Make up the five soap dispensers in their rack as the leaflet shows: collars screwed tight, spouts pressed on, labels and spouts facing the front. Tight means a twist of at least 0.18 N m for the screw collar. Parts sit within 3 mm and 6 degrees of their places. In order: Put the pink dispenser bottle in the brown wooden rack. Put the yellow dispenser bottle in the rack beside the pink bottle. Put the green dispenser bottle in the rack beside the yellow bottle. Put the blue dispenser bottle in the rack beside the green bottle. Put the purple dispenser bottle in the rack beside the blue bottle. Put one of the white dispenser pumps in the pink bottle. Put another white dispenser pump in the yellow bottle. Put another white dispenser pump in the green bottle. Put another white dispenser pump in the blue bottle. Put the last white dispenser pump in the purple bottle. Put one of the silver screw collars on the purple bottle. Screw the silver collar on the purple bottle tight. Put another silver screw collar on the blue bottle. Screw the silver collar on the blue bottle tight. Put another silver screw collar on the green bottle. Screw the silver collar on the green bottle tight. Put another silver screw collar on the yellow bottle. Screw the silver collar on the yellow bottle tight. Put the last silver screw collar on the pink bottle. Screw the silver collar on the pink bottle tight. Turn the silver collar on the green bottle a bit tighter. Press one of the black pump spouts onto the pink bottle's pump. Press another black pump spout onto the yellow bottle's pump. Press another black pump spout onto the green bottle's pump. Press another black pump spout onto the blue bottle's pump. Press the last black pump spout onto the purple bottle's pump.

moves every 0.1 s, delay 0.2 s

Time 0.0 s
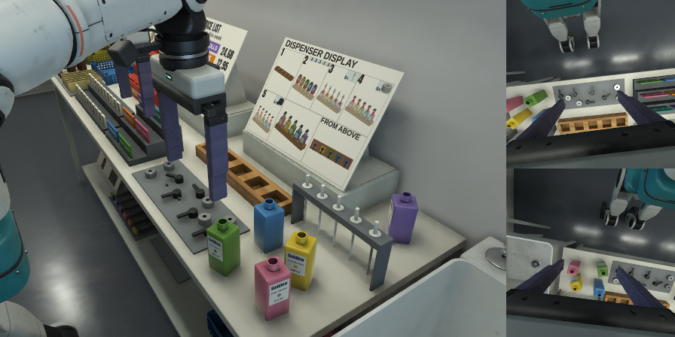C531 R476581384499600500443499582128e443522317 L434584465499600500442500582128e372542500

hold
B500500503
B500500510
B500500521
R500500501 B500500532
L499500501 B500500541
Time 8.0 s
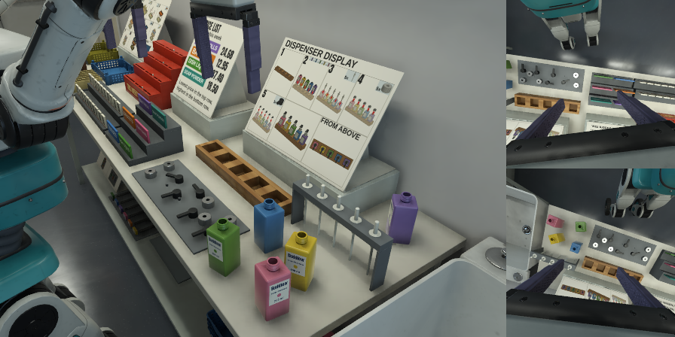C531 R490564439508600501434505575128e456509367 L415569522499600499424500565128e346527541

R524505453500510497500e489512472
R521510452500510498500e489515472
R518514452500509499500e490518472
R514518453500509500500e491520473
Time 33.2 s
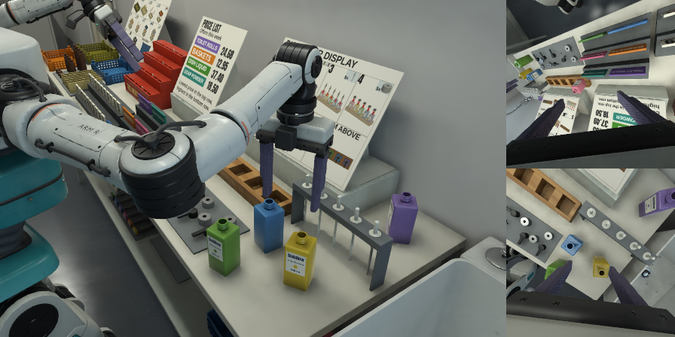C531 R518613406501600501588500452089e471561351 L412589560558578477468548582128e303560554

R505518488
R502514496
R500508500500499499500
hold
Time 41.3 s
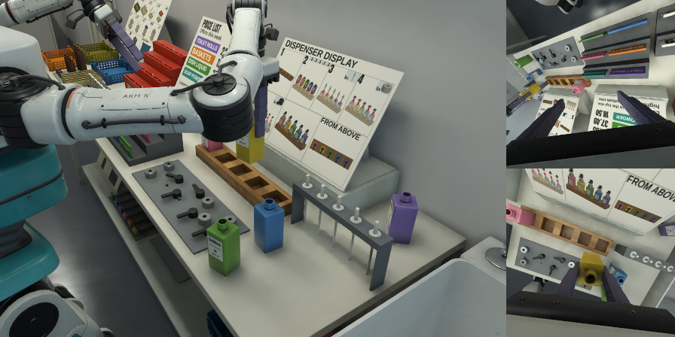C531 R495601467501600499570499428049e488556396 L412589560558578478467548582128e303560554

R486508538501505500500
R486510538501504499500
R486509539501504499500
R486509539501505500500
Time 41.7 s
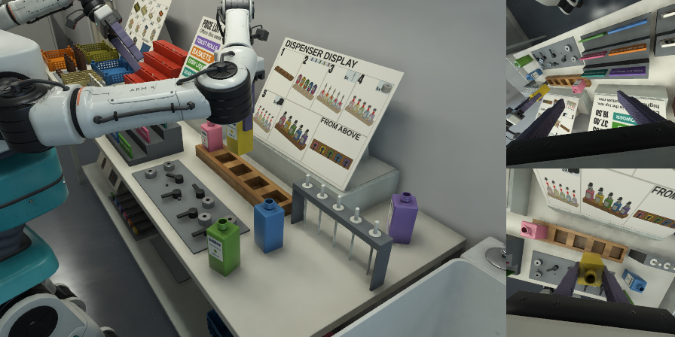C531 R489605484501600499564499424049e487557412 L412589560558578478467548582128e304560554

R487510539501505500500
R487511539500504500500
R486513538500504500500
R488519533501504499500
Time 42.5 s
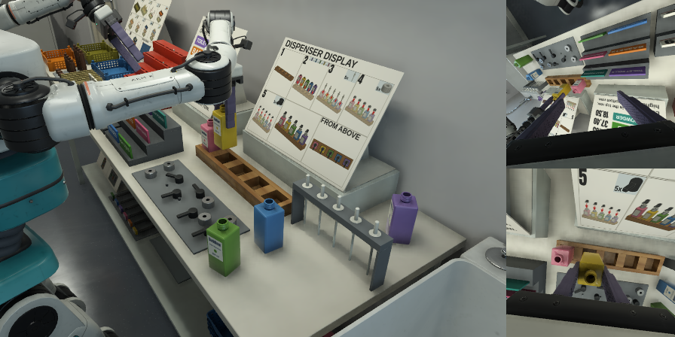C531 R478620513501600499555499416049e477562439 L412589560558578478467548582128e304560554

R501512499
R500505500
R500502500
hold
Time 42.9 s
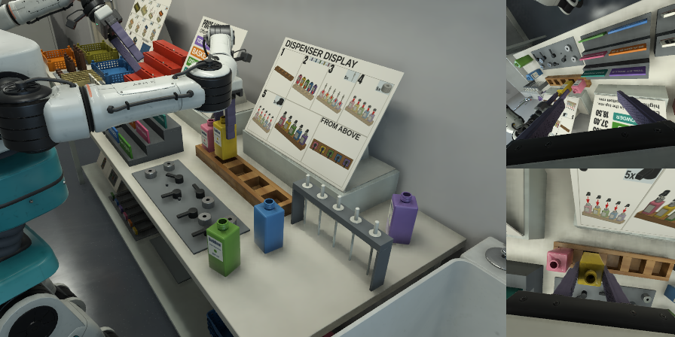C531 R478626513501600499555499416049e478565439 L412589560558578478468548582128e304560554

hold
hold
R499500501
R499502502
R499504502
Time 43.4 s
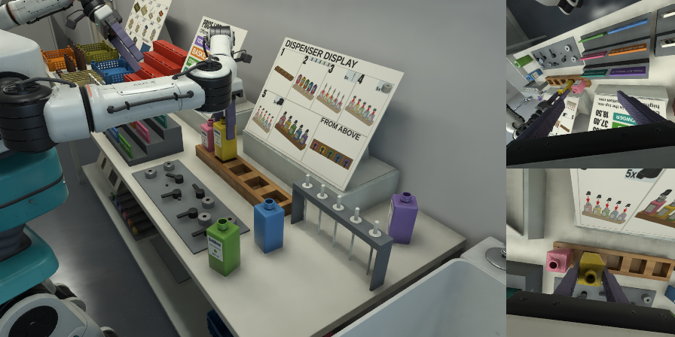C531 R478626513501600499555499417049e477565439 L412589560558578478468548582128e304560554

R500505501
R500505500
R500505499
R500505499500501500500
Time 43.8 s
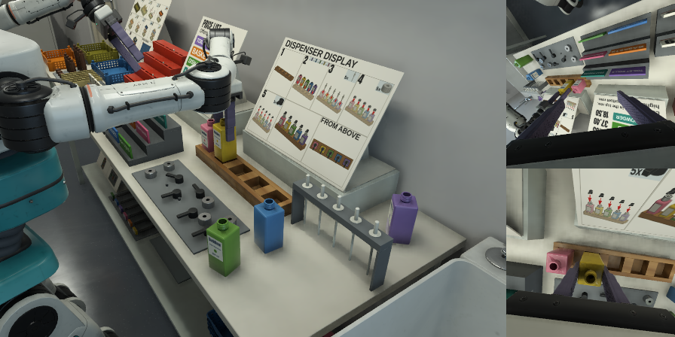C531 R478628514501600499555499417049e477566439 L412589560558578478468548582128e304560554

R500504500
R500504500
R500505500
R500505500
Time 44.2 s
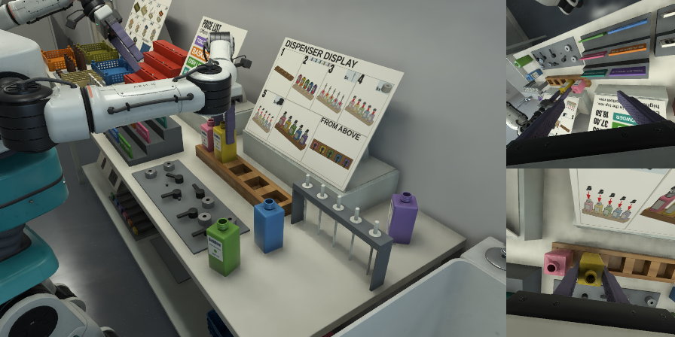C531 R478630513501600499554499416049e477567439 L412589560558578478468548582128e304560554

R500504500
R500504500
R500505500
R500505500
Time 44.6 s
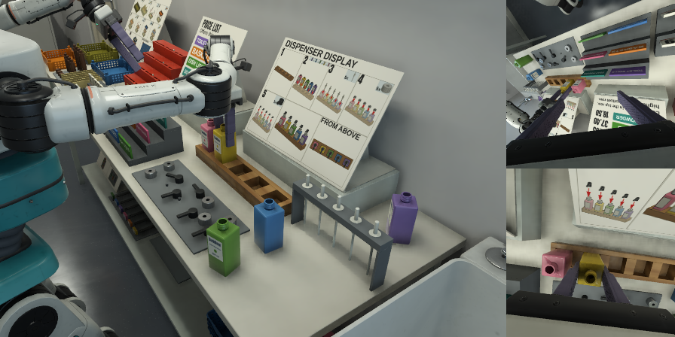C531 R478632513501600499554499416049e477568439 L412589560558578478468548582128e304560554

R500504500
R500504500
R500503500
R500502500
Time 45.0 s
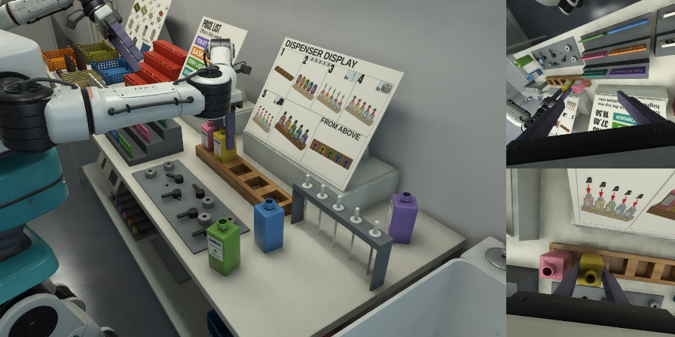C531 R478635513501600499554499416049e477569439 L412589560558578478468548582128e304560554

R500502500
hold
R500501500
R500502500
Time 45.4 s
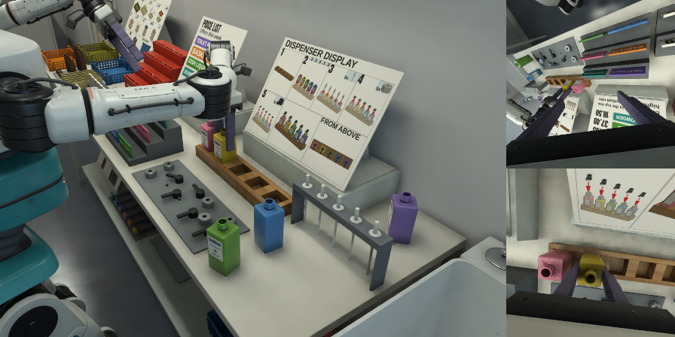C531 R478636513501600499554499416049e477569439 L412589560558578478468548582128e304560554

R500502500
hold
R500503500
hold
hold
R500500500
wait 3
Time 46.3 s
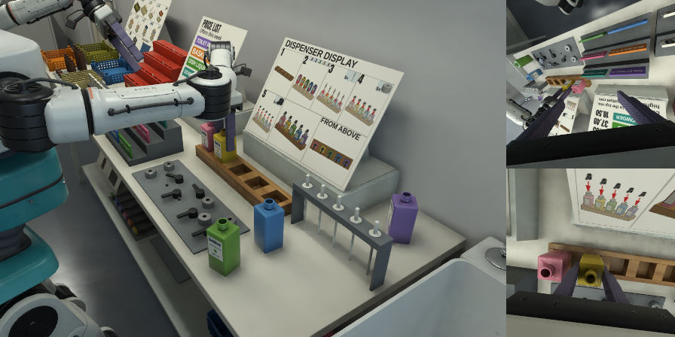C531 R478636513501600499554499416049e477569439 L412589560558578478468548582128e304560554

R500500500500500500515
hold
hold
hold
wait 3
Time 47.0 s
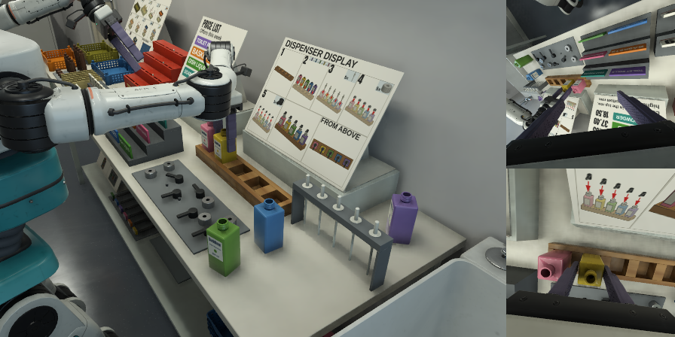C531 R478636513501600499554499416064e477569439 L412589560558578478468548582128e304560554

hold
R500494500
R500486500
R500474500
R500465499
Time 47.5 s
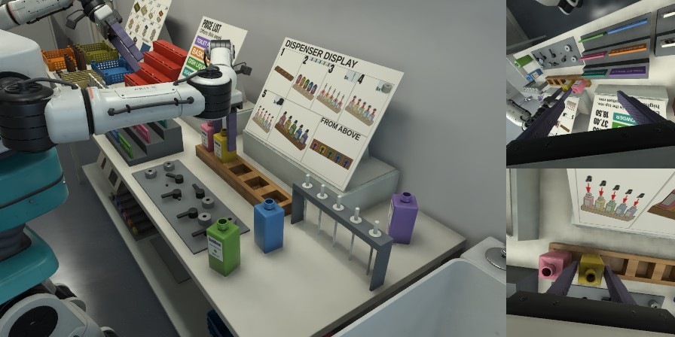C531 R478633513501600500554499416064e477568439 L412589560558578478468548582128e304560554

R500460496
R500460492500499500506
R501471479500498500500
R502485465500497501505
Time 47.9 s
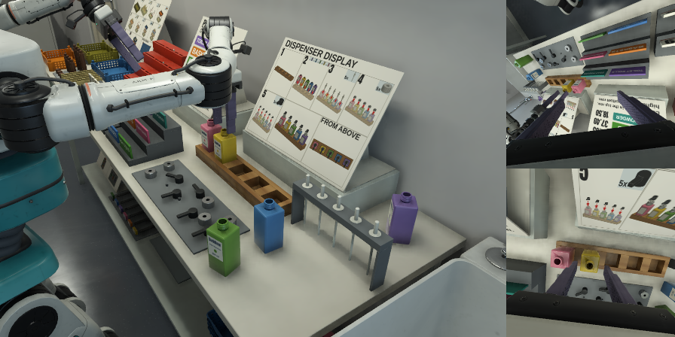C531 R478616512501600500555499417064e478560438 L412589560558578478468548582128e304560554

R503495458500496501500
R502500457499496500507
R501501457499496500500
R502501456499496501505
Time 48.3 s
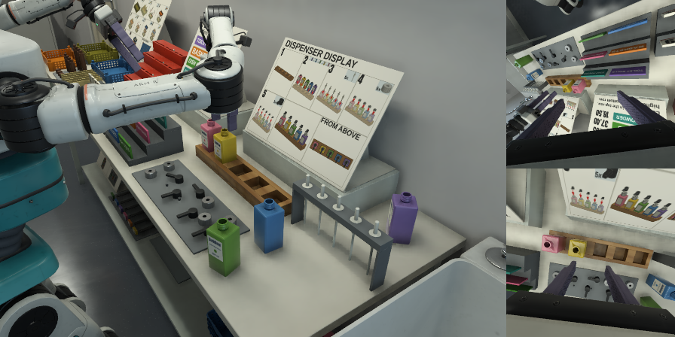C531 R479612494501600500559500420069e485560421 L412589559558578477468548582128e304560554

R502501456499496501500
R502502457499496501507
R502502457500497501500
R502501456500497500510
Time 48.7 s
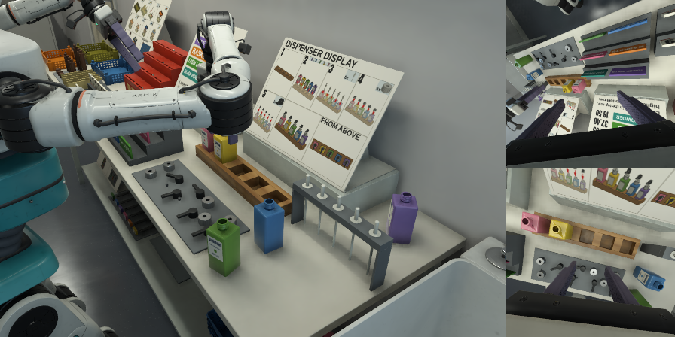C531 R480612473501600500565500424072e488561402 L412589560558578477468548582128e304560554

R502501455499496500500
R502501456499496501500
R502501456499496501500
R502501456499496500505
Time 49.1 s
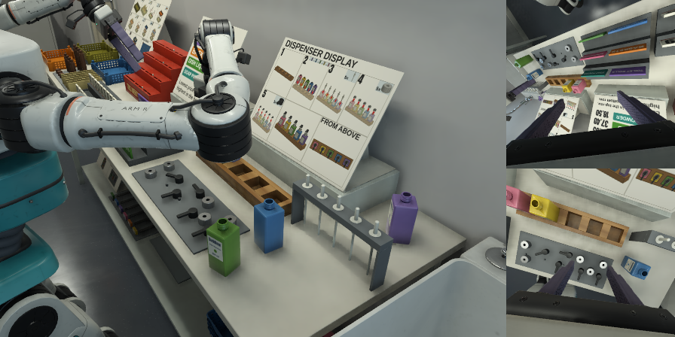C531 R481613456501600501568500427079e486562382 L412589560558578477468548582128e304560554

R503501456499496500500
R503501456499496500500
R502501457499496501500
R501501457499497501505
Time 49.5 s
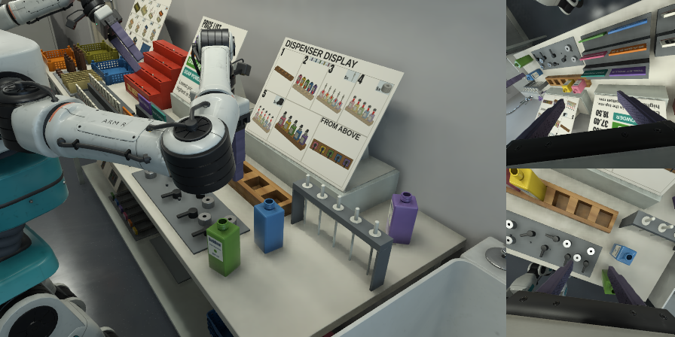C531 R482613436501600501573499432084e479562362 L412589560558578477468548582128e304560554

R502501457500497500500
R502502459500496500500
R501509467499497500500
R501517477499498500500e481502482
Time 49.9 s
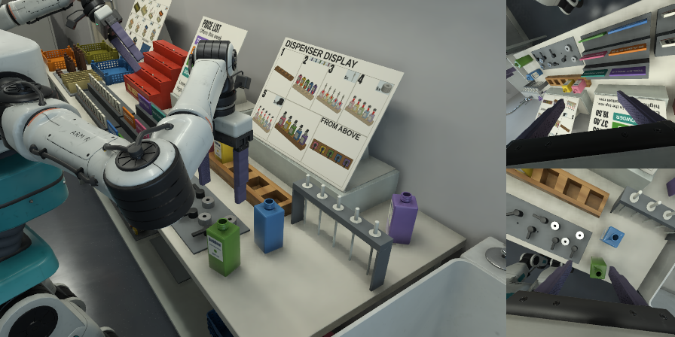C531 R483614417501600501577500436089e466562345 L412589560558578477468548582128e304560554

R501518488
R501514496
R500507500
R500502501
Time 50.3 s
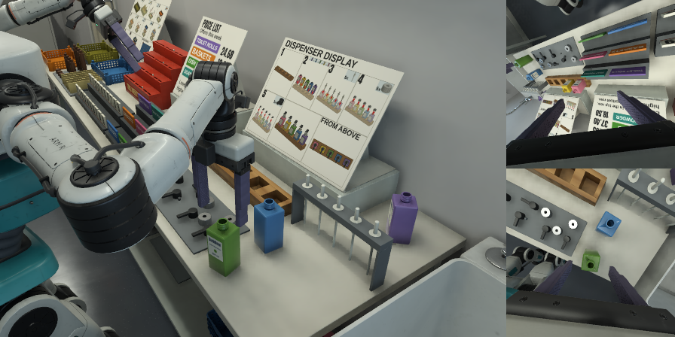C531 R483621410501600500578500437089e460562340 L412589560558578478468548582128e304561554

R500500500
hold
R500500500500500500503
R500502500
R500505500
R500506500
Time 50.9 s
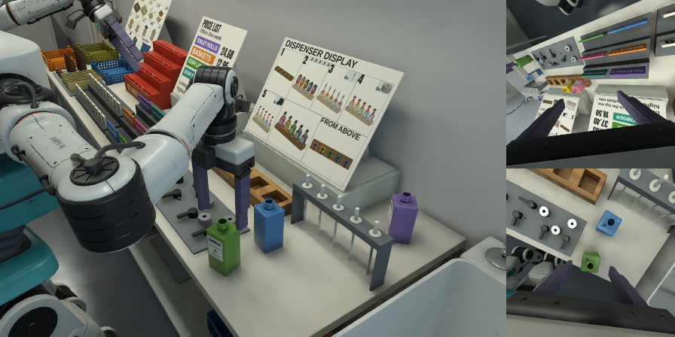C531 R483621410501600500578499437089e460562340 L412589560558578478468548582128e304561554

R500505500500500500503
R500505500500500500496
R500506500500500500492
R500506500
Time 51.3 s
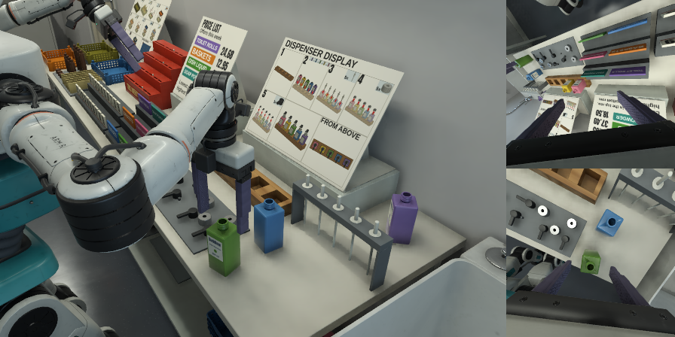C531 R483624410501600500578500437093e460562340 L412589560558578478468548582128e304561554

R500505500
R500505500
R500506500
R500506500
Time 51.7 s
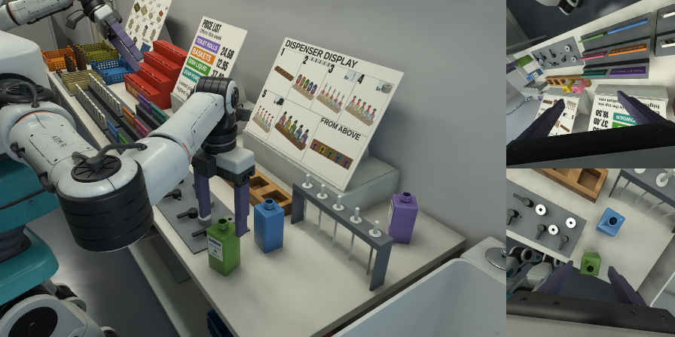C531 R483626410501600500578500437085e459562339 L412589560558578478468548582128e304561554

R500505500
R500505500
R500506500500500500497
R500506500500500500507
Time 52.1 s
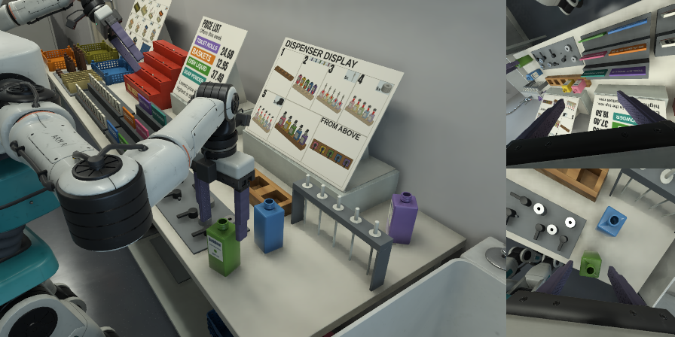C531 R483629410501600500578499437085e459561339 L412589560558578478468548582128e304561554

R500505501
R500505500
R500506500
R500506500
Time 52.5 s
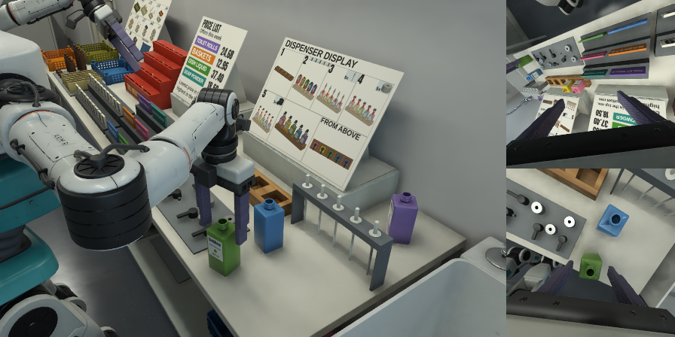C531 R483631411501600500578500437082e460561340 L412589560558578478468548582128e304561554

R500506500
R500505500
R500505500500500500503
R500506500
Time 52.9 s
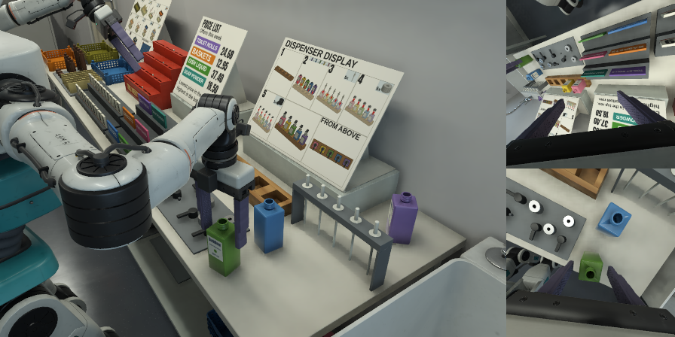C531 R483634410501600500578500437082e460561340 L412589560558578478468548582128e304561554

R500506500500501500495
R500506500
R500505500500500500500
R500503500500500500505
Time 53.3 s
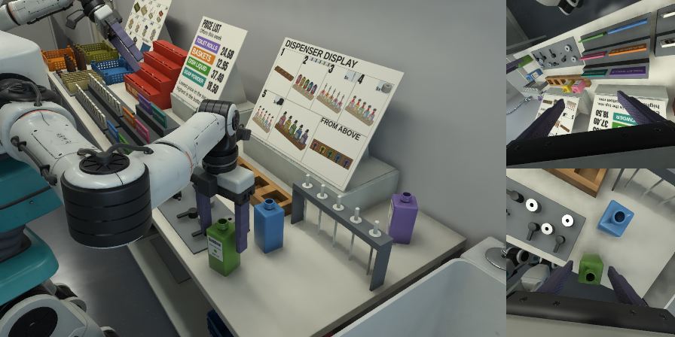C531 R483636410501600500577499437085e460561340 L412589560558578478468548582128e304561554

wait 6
R500500500500500500460
R500500500500500500460
R500500500500500500460
hold
hold
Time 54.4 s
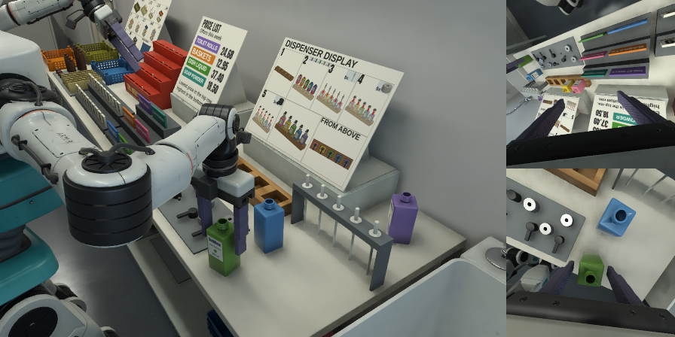C531 R483638410501600500577500437080e460561340 L412589560558578478468548582128e304561554

R500500500500500500460
R500500500500500500490
R500500500500500500490
R500500500500500500490
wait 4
R500494500
R500488500
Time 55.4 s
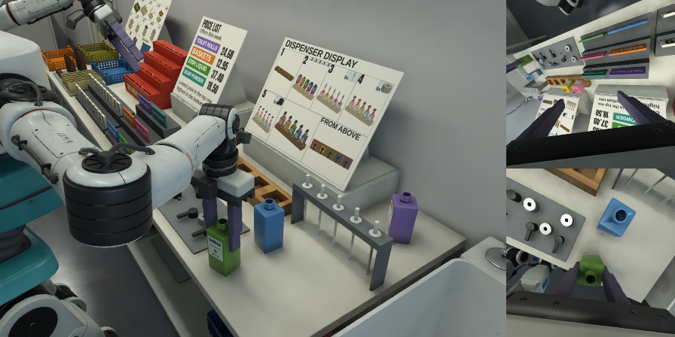C531 R483638410501600500577500437049e460561340 L412589560558578478468548582128e304561554

R500481500
R499475501
R500469504
R500468509
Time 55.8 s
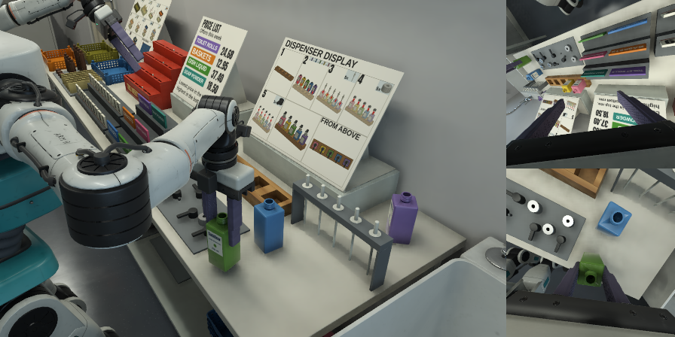C531 R483631410501600500577499437049e460561340 L412589560558578478468548582128e304561554

R501476520500502501500
R503486530500503500500
R504494535499504500500
R503498537500504500500
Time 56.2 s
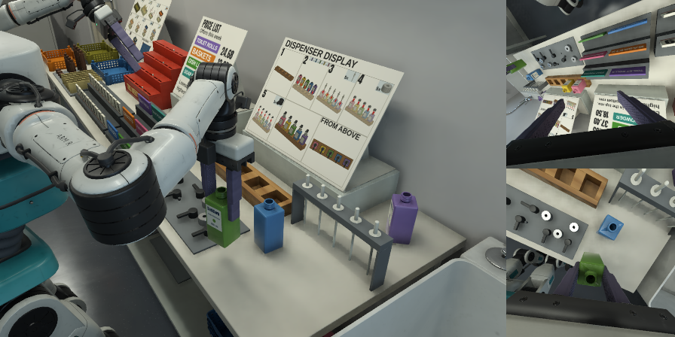C531 R483619417500600500576500435049e467562347 L412589559558578478467548582128e304561554

R503500537500504500500e523501533
R503501537500504499500
R502501537501503499500
R503500537501503500500
